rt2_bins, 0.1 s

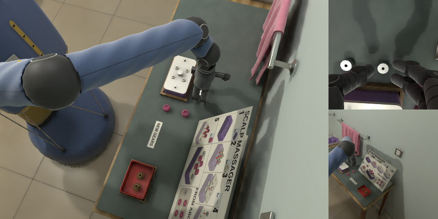R 780 248 55, 0 0 -100, 18 -98 0, 31, tips 0 -27 177, 15 26 178, -15 26 178. Camera 942 -239 1114, -23 30 -93, 87 48 -5

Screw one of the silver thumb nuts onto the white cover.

0 128 128 126 128 128 128 204 128 128 128 128 128 128 128 128 128
